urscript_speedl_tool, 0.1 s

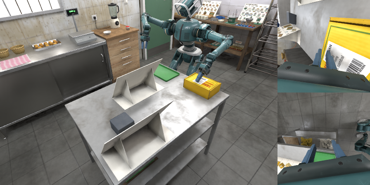R 19 653 1686, -16 97 -19, 63 25 73, 52. L 423 708 1068, -55 70 -45, 54 71 44, 15. Base. Camera 1634, -4 60 80, 100 6 0

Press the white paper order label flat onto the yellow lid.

speedl(in_tool([0.000, 0.000, 0.000, 0.00, 0.00, 0.00]), a=5) # right
rq_move(135) # right
speedl(in_tool([0.002, -0.052, -0.066, 0.00, 0.00, 0.00]), a=5) # left
rq_move(218) # left
set_base([0.000, 0.000, 0.00])
